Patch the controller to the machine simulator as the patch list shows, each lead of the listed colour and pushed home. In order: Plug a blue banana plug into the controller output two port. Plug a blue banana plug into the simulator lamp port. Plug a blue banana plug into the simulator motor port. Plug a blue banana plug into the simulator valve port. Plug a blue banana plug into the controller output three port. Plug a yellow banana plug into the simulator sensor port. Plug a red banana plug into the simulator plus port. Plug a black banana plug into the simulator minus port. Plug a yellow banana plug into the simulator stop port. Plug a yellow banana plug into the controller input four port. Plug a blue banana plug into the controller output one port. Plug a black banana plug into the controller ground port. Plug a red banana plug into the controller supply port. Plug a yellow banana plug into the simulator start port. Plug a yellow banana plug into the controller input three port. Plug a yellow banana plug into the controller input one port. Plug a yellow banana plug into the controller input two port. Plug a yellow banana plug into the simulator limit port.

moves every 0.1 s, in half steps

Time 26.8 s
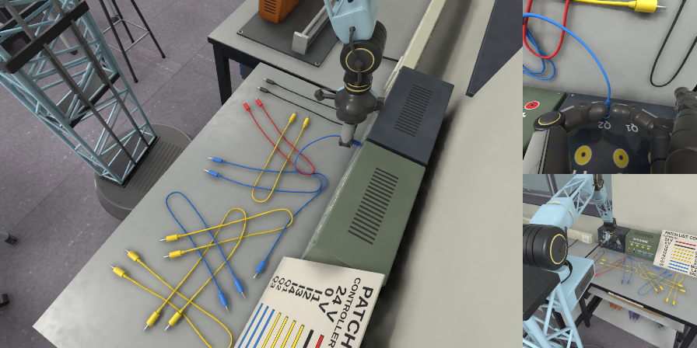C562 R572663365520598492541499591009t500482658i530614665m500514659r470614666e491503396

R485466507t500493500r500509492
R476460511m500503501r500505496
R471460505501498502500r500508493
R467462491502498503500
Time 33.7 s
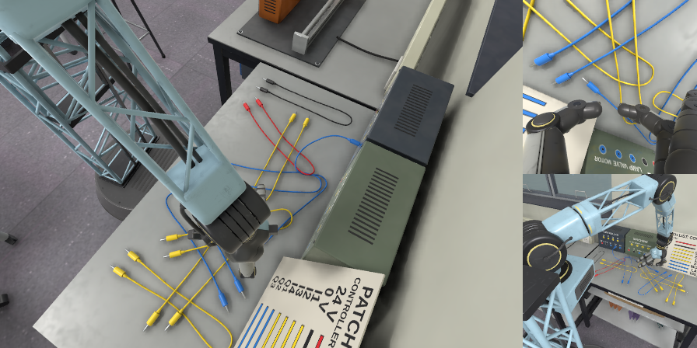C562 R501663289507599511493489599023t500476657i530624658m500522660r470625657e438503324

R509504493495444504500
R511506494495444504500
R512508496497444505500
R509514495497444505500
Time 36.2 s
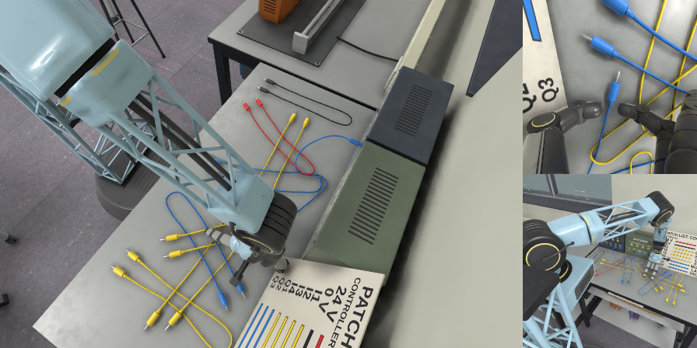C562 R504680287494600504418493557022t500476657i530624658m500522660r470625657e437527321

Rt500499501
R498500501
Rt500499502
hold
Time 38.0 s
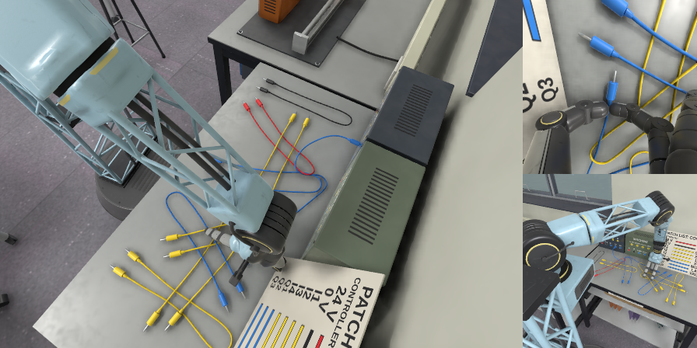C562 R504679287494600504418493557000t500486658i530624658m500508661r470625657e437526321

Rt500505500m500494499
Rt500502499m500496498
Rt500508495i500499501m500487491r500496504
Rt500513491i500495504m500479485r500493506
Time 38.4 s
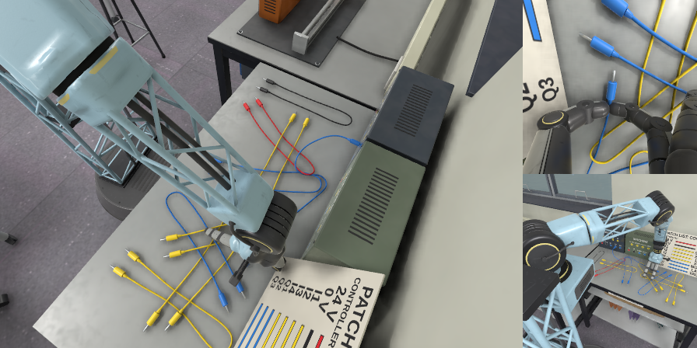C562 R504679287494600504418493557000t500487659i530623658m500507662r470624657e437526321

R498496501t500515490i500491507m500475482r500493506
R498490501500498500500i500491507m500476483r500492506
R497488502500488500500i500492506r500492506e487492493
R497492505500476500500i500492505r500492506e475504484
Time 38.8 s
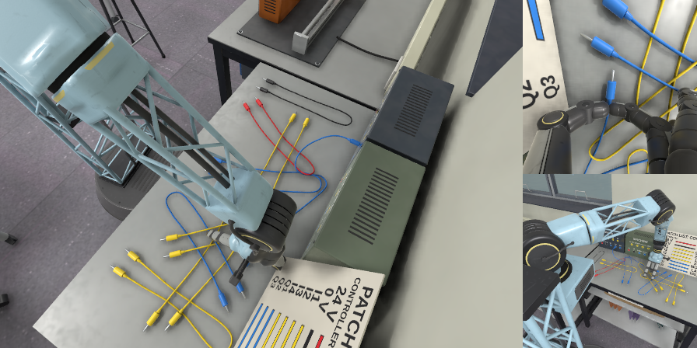C562 R504678287494600504417493555000t500488659i530615665m500507661r470616664e436525320

R497496505500470500500i500492505r500492505
R499498506503472500500i500492505r500492505
R499500506503478500500i500492505r500492505e419566462
R497498502500482500500i500492505r500492505e414574466
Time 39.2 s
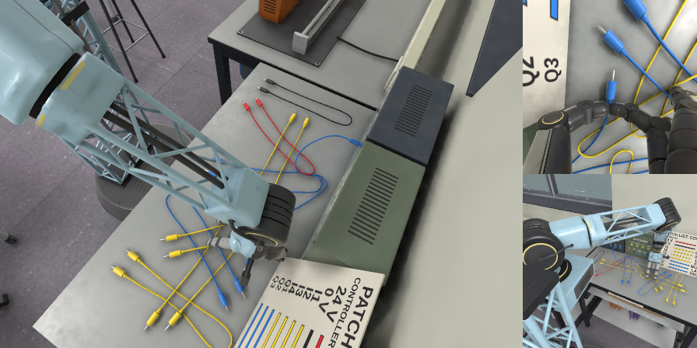C562 R503677289493600504407492535000t500488659i530605672m500507661r470605671e425532315

R500498503499486498500i500494503r500493504e416588475
R502496499499492498500e432576485
Re465538495
Ri500497501r500498501
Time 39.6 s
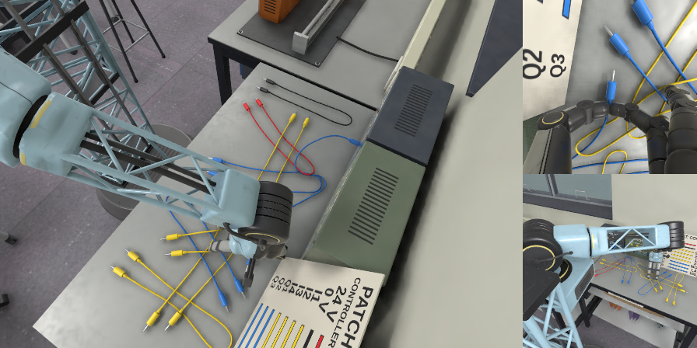C562 R503676288493600503404493528000t500488659i530599675m500507661r470599675e412546311

Ri500497501
R500500500i500496501
Rr500498500
hold
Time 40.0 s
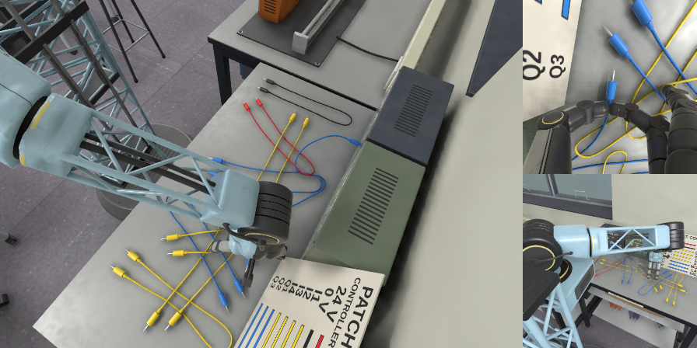C562 R503677288493600503404493528000t500488659i530595676m500507661r470598675e412547311

Rr500498501
Rr500498501
hold
hold
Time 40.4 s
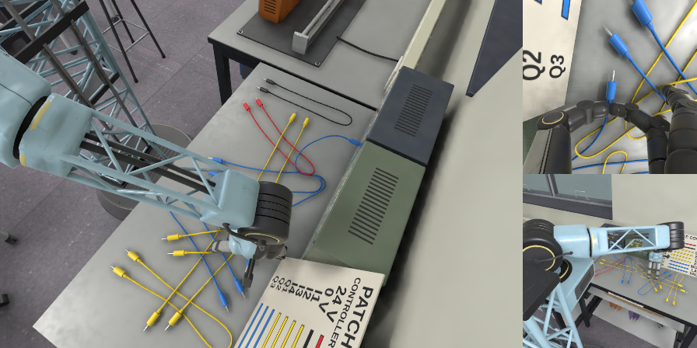C562 R503677288493600502404493528000t500488659i530595676m500507661r470596676e412547311

hold
hold
hold
hold
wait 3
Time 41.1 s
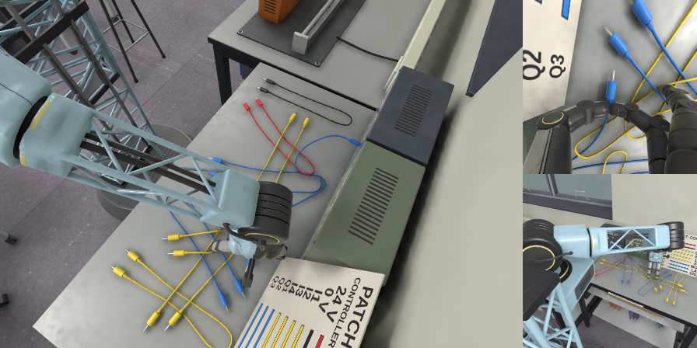C562 R503677288493600503404493528000t500488659i530595676m500507661r470595676e412547311

hold
hold
hold
hold
hold
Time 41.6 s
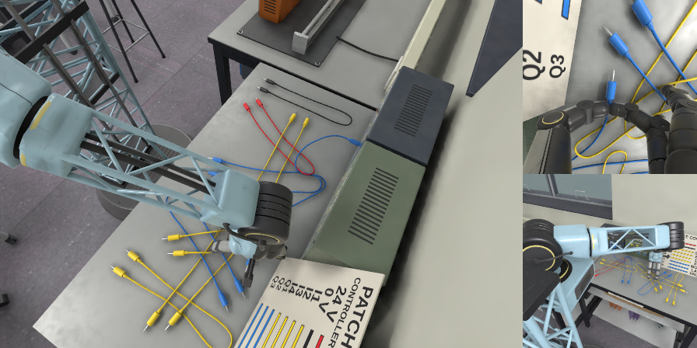C562 R503677288493600503404493528000t500488659i530595676m500507661r470595676e412547311

hold
hold
hold
hold
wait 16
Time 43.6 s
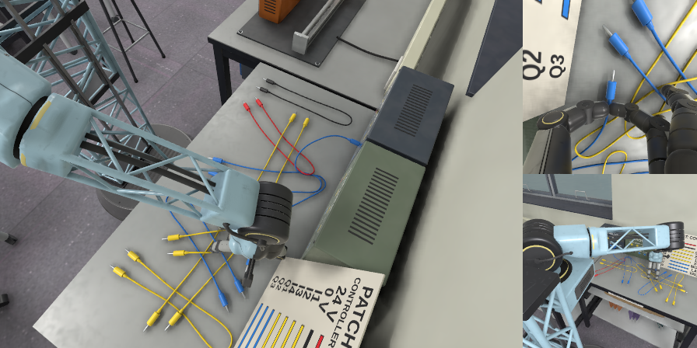C562 R503677288493600503404493528000t500488659i530595676m500507661r470595676e412547311

hold
hold
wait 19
R500500500500498500500
hold
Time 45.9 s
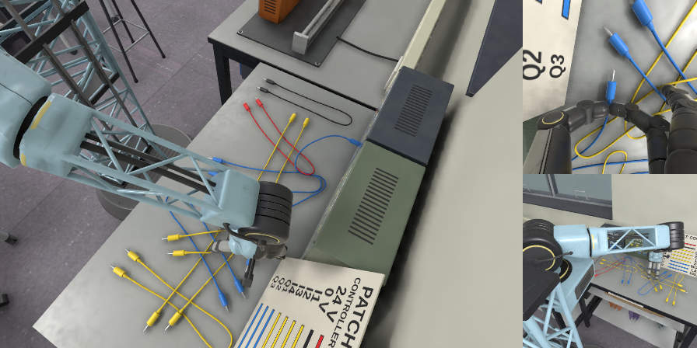C562 R503677288493600503404493528000t500488659i530594676m500507661r470595676e412547311

hold
hold
hold
hold
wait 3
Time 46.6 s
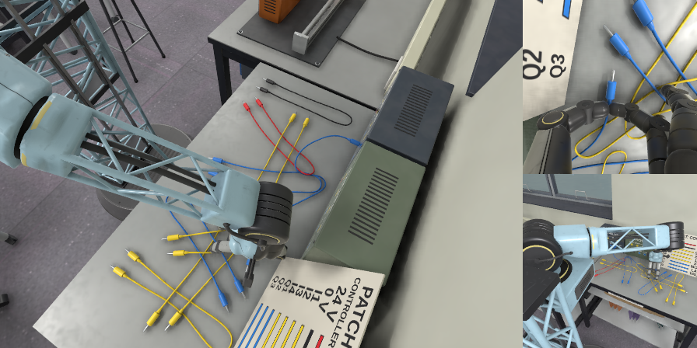C562 R503677288493600503404492528000t500488659i530594676m500507661r470595676e412547311

hold
hold
hold
hold
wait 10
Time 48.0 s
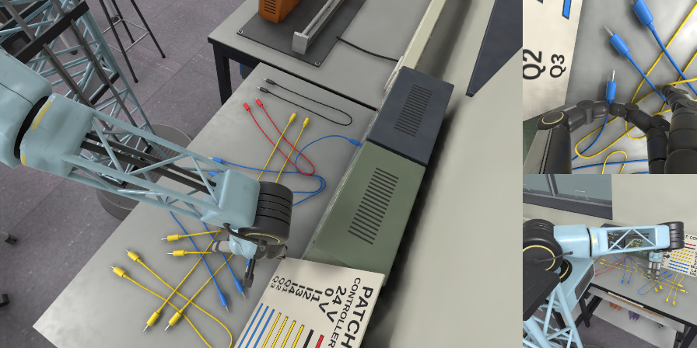C562 R503677288493600503404492528000t500488659i530594676m500507661r470595676e412547311

hold
hold
hold
hold
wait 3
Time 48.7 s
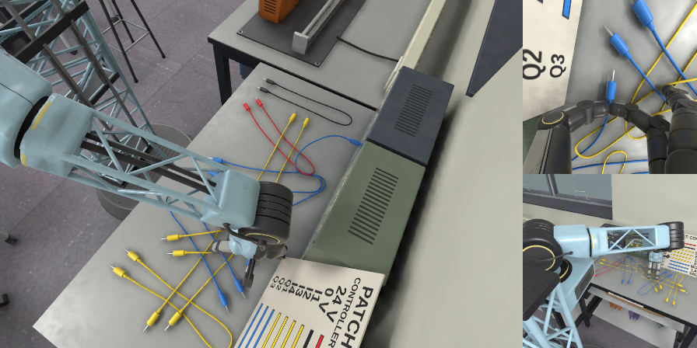C562 R503677288493600503404492528000t500488659i530594676m500507661r470595676e412547311

R500500503492498506500
R498498507484492512500
R500498510480482516500
R499498511477474516500
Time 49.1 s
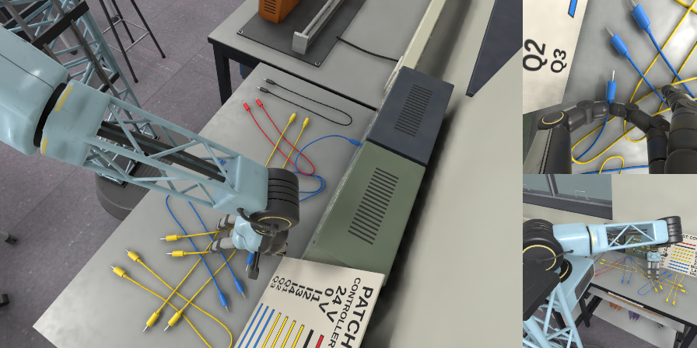C562 R502677289486599492403488522000t500488659i530594676m500507661r470595676e419543313

R497498510478468515500e538476513
R496498508480464513500e532482511
R498500507482466512500
R498504507482470509500
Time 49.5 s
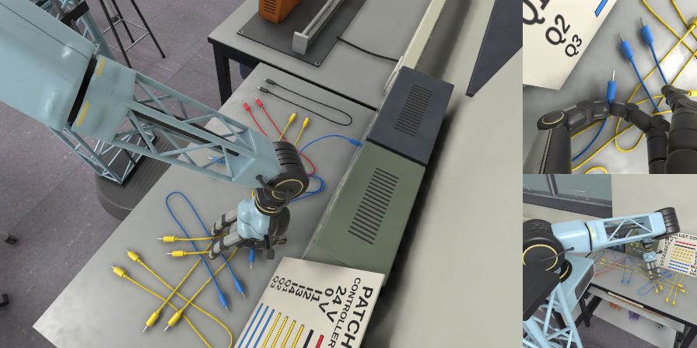C562 R502677290481594473402480500000t500488659i530594676m500507661r470595676e426538315

R499502506488476504500
R500500503496482501500
R498504501
R500506500
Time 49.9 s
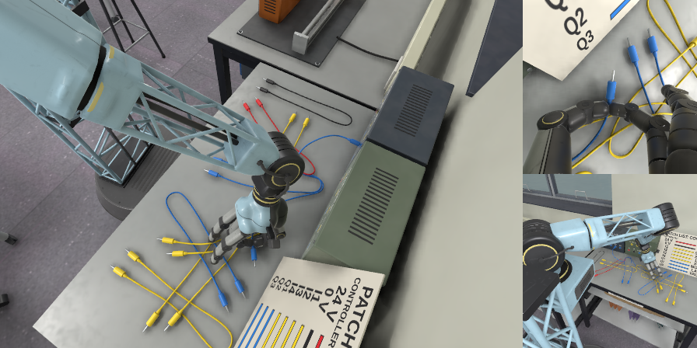C562 R501677291483592466403478487000t500488659i530594676m500506661r470595676e428535316

hold
hold
hold
hold
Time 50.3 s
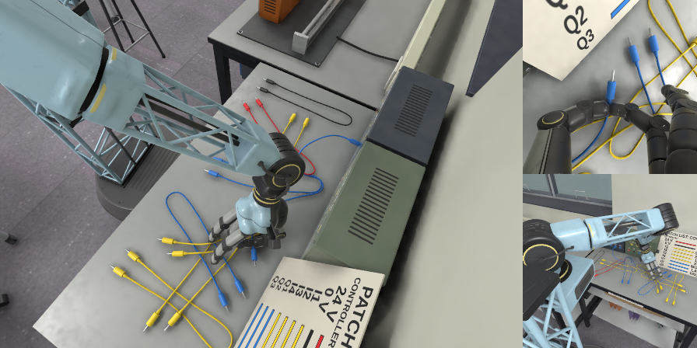C562 R502677291483592466403477488000t500488659i530594676m500506661r470596676e428535316

hold
hold
hold
hold
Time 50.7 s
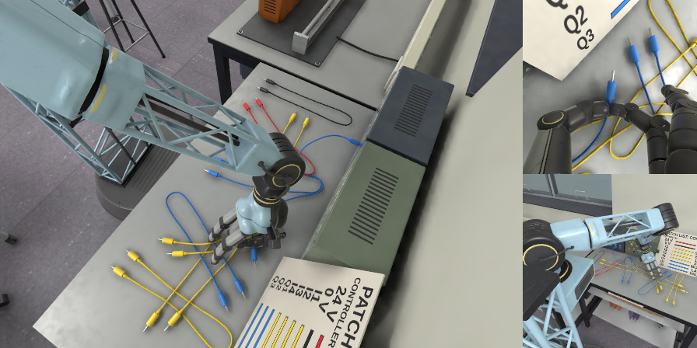C562 R502677291483592466403477488000t500488659i530594676m500506661r470596676e428535316

hold
hold
Rt500513491i500502500m500479485r500501500
Rt500504495i500513494m500492492r500512494
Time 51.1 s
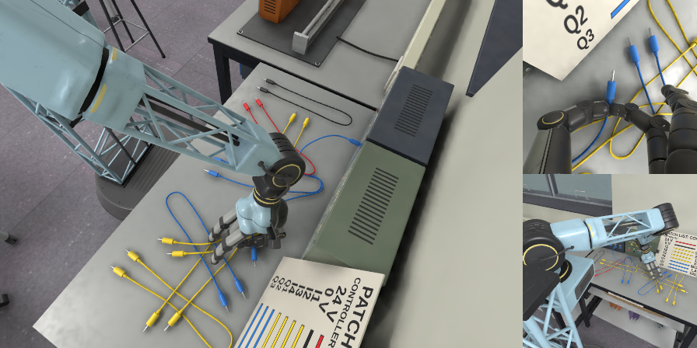C562 R502677291483592466403477488000t500488659i530595676m500507661r470596676e428535316

Rt500492499i500518490m500509498r500520488
Rt500488499i500521487m500516499r500520488
Rt500487501i500518487m500517500r500516489
R500500500t500491500i500513490m500511501r500512490
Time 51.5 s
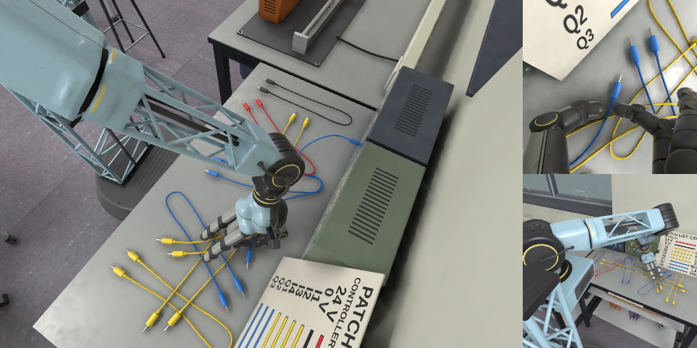C562 R502678291483592466403478488017t500479658i530617663m500519660r470618663e428535316

Rt500496500i500508493
Rt500499500
Rr500503497
Rr500503497
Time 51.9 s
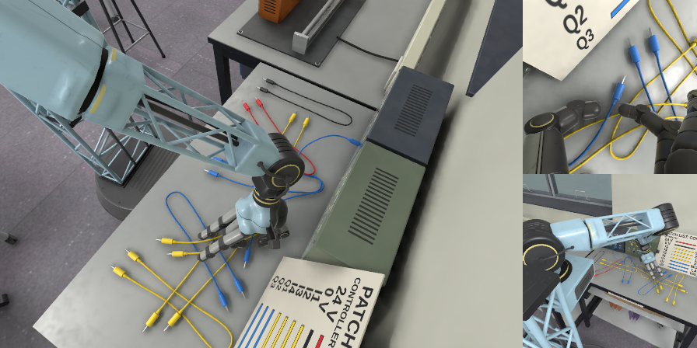C562 R502678291483592466403478488025t500475658i530624657m500523660r470620661e428535316

R500498500r500503497
R500496500r500503497
R498488501r500503497e495496497
R498474501r500503497e491482495
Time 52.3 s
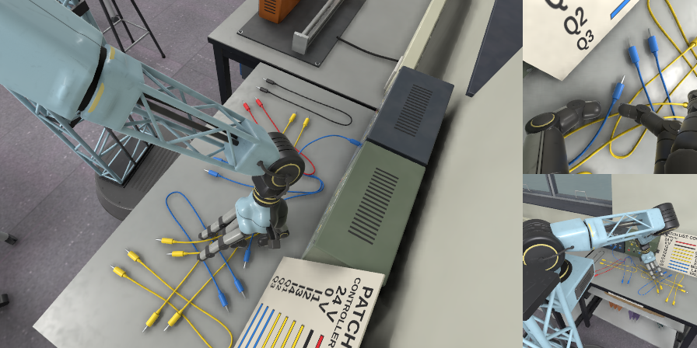C562 R502677291483592466403478488025t500475658i530625656m500523660r470618663e427535316

R500466500503504500500r500503497e493480495
R500470497503514500500e495490497
R500476497504528499500r500505496
R500474497507540499500
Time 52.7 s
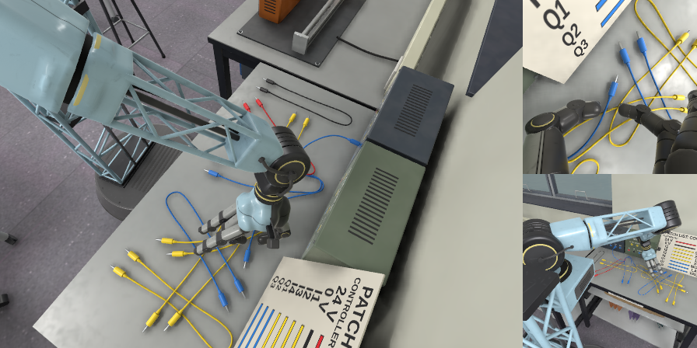C562 R501670291480593470402478498025t500475658i530625656m500523660r470616664e426532315

R502468499509548498500e496506498
R499470498509552498500r500505496
R498476497509556495500r500504496
R500480497509556495500
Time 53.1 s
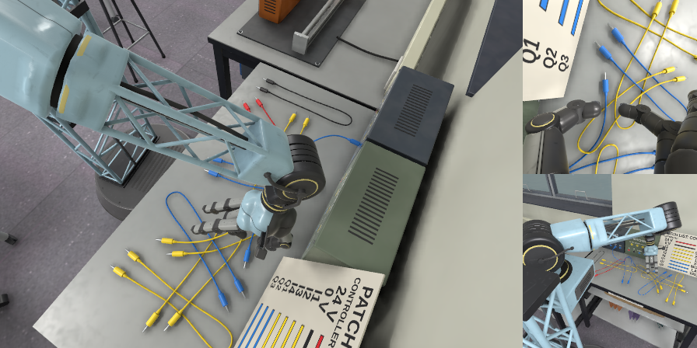C562 R501664290474595485408480535025t500475658i530625656m500523660r470622660e425532314

R497486500509556495500r500504496e483514495
R499490498508556494500e477516493
R498494497507556492500e473514491
R499496498505556491500
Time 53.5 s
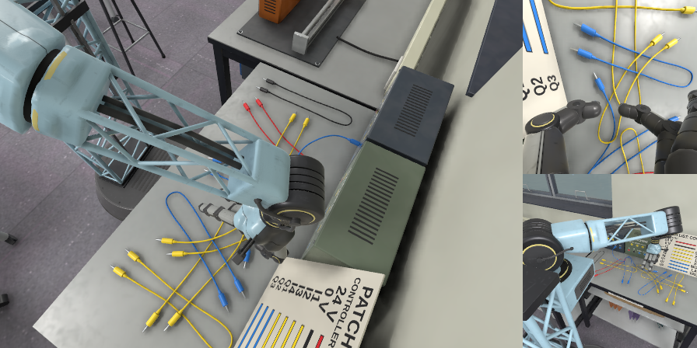C562 R501662291476597502430481569025t500475658i530625656m500523660r470621660e421536313

R499496498504556492500
R498496497504556492500e467508488
R500498497503556490500r500505496
R499500496501556489500
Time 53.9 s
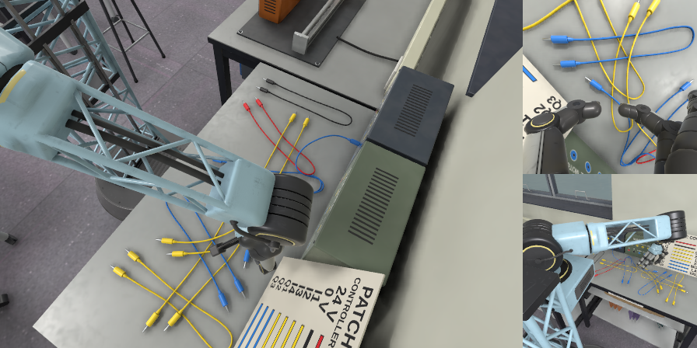C562 R501661290485598513465483592025t500475658i530625656m500523660r470622660e414537310

R500502497501556489500r500503497e456500486
R499506498500556490500
R500506500500556490500e457498488
R502506499497556490500
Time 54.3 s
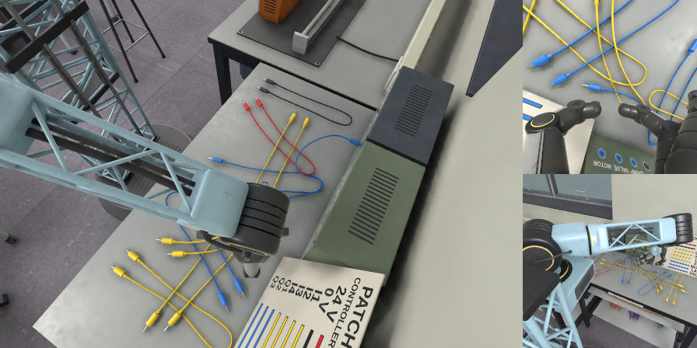C562 R502662290499599516506484599025t500475658i530625656m500523660r470625657e406536308

R502506499497556490500e464488490
R500506500495556491500
R500510500494556492500e477486493
R501512502494554492500
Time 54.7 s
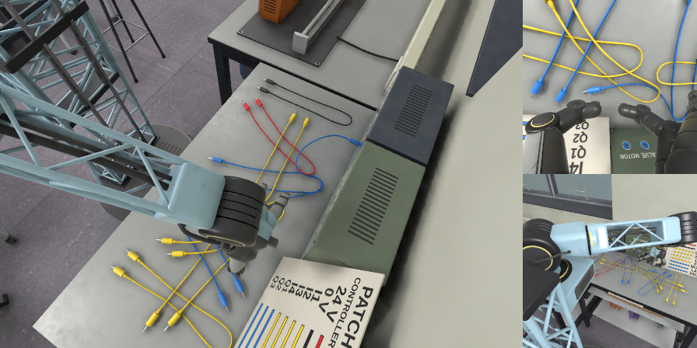C562 R502664289511599509547486587025t500475658i530625656m500523660r470625657e400533306

R501516502494554492500
R502518503492556493500
R501522504491554495500
R501520502492550496500e588418527
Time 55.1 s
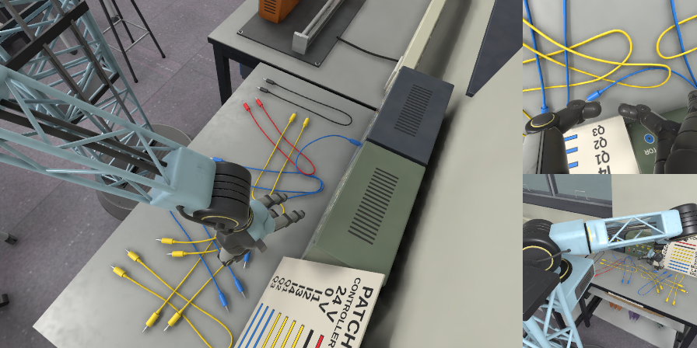C562 R503668289517598498578488561025t500475658i530625656m500523660r470625657e403526307

R500520503493542498500e592424532
R503512500493532498500e561462523
R497512502497520500500
hold
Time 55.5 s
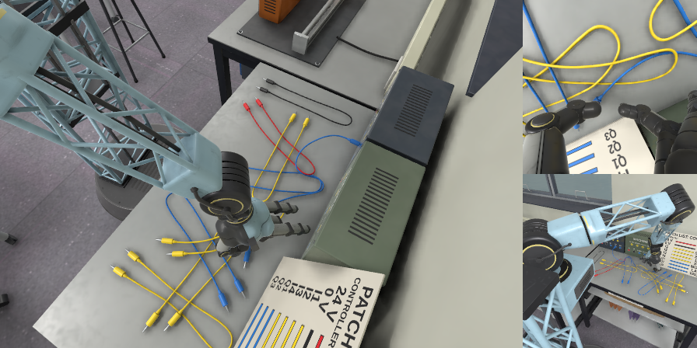C562 R503671290517598489591488540025t500475658i530625656m500523660r470625657e417515312

hold
hold
hold
hold
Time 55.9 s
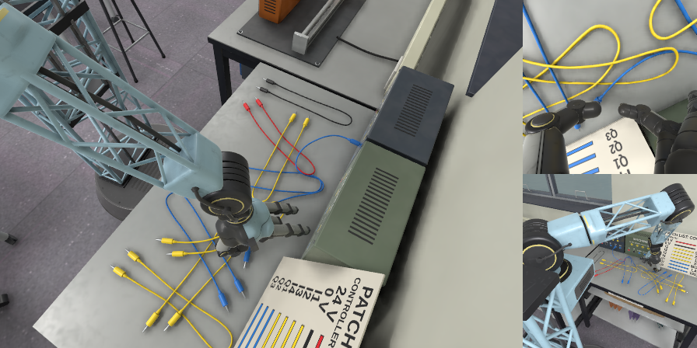C562 R503672290517598489591489540025t500475658i530625656m500523660r470625657e418515312

hold
hold
R498502501500502500500t500501500i500500501m500499500
R496506501499506498500t500503499i500497503m500496499r500497503
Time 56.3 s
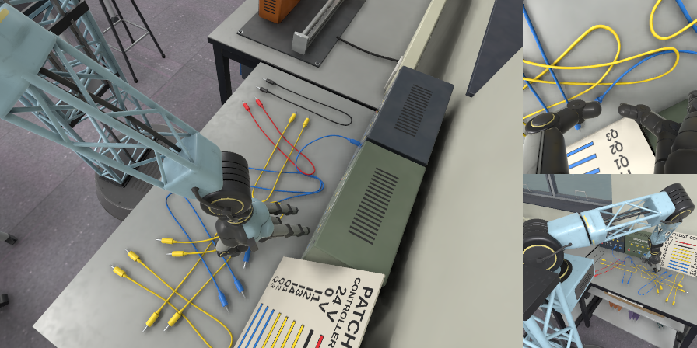C562 R503672290517598489591489539024t500475658i530625656m500523660r470625657e418515312

R494508502499506498500t500501500i500500501m500499500r500500501
R494508502500506500500t500503499i500497503m500496499r500497503
R493510501500506500500t500500501i500501499m500501500r500501499
R493510501499506498500
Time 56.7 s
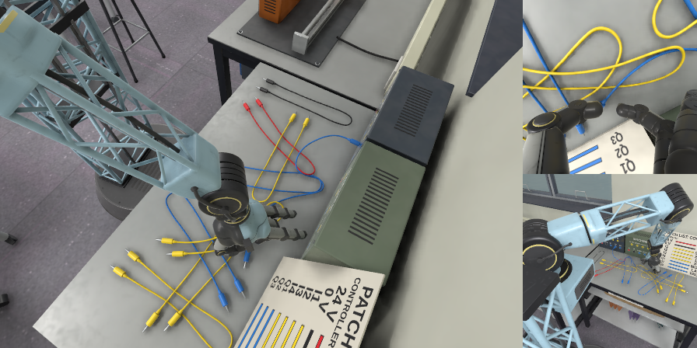C562 R501674290517598488593488534020t500477658i530623659m500521659r470623659e419515312

R496510501t500499500m500502501
R498510501500502500500i500503497
R497512500
R497512500
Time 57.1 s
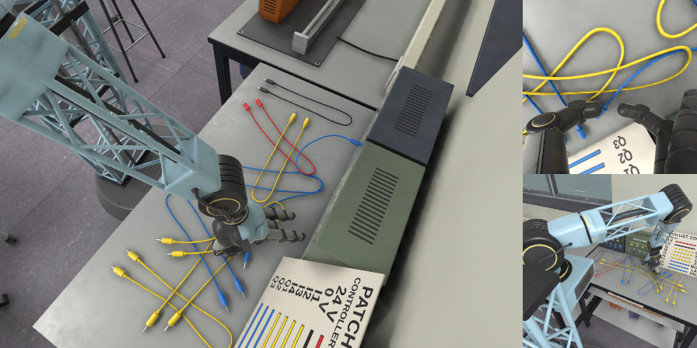C562 R500677290517598487594488533023t500476658i530622659m500522660r470623658e420516313

R498510501
R500510500
R500512500
R500512500
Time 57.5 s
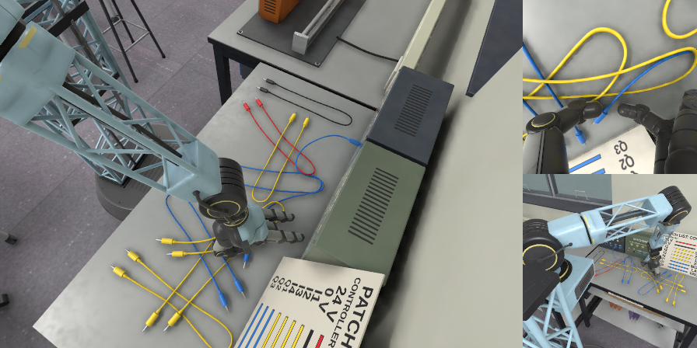C562 R500679290517598487594488533022t500476657i530622659m500522660r470623658e421518313

hold
R500498500
Rt500499501
hold
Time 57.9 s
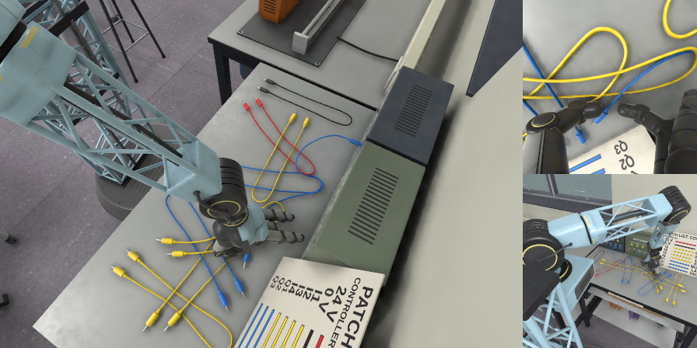C562 R500679290517598487594488533022t500476657i530622659m500522660r470623658e421518313

Rt500499502
hold
hold
hold
